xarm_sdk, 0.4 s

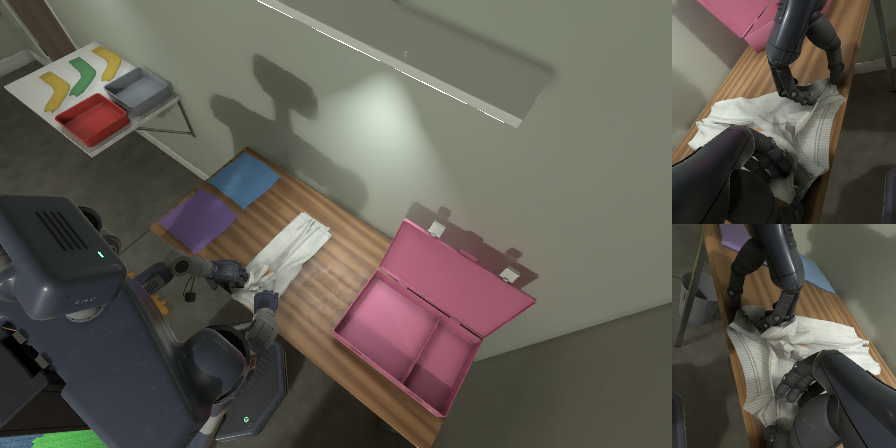R 262 -74 16, 3 2 -100, 71 70 4, 34, tips 15 22 124, 21 71 125, 4 71 125, -13 72 121, -28 74 109. L 265 74 16, 3 -2 -100, -71 71 -4, 34, tips 15 -22 124, 21 -71 125, 4 -72 125, -12 -72 122, -28 -74 109. Base. Camera 126 -399 1161, 43 25 -87, 59 -81 6
right.set_servo_cartesian([262.2, -73.8, 16.4, 177.9, 0.3, 134.7])
right.set_gripper_position(302)
right.move_thumb(15.2, 22.2, 124.1)
right.move_index(20.8, 71.2, 125.1)
right.move_middle(3.7, 71.4, 124.6)
right.move_ring(-12.6, 72.0, 121.3)
right.move_little(-27.7, 74.1, 109.0)
left.set_servo_cartesian([264.8, 74.1, 16.4, -177.9, 0.2, -134.9])
left.set_gripper_position(299)
left.move_thumb(15.1, -22.4, 123.9)
left.move_index(21.1, -70.9, 125.0)
left.move_middle(4.2, -71.5, 124.9)
left.move_ring(-12.4, -72.3, 121.5)
left.move_little(-27.9, -74.1, 109.1)
base.move(0.0, 0.0, 0.0)

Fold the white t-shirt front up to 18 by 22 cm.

right.set_servo_cartesian([261.7, -74.2, 14.7, 178.3, 0.2, 134.7])
right.set_gripper_position(206)
right.move_thumb(15.3, 28.7, 124.1)
right.move_index(20.9, 65.6, 125.2)
right.move_middle(4.4, 64.7, 125.2)
right.move_ring(-12.6, 64.2, 121.4)
right.move_little(-27.8, 65.5, 109.0)
left.set_servo_cartesian([264.2, 74.5, 14.3, -178.3, 0.1, -135.0])
left.set_gripper_position(195)
left.move_thumb(15.2, -29.3, 124.5)
left.move_index(21.1, -63.6, 125.6)
left.move_middle(4.2, -64.9, 125.5)
left.move_ring(-12.4, -64.4, 121.6)
left.move_little(-28.0, -65.6, 109.2)
base.move(0.0, -0.1, 0.0)
